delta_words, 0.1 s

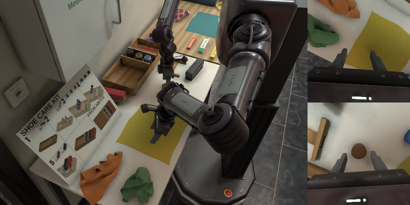R 67 976 1028, 0 100 0, 19 0 -98, 60. L 0 887 633, -34 94 0, 2 0 100, 59. Base. Camera 1781, 0 74 67, 100 0 0

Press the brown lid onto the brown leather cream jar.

R down 6 away 1 tipaway 0 open 1 L right 0 B500500500
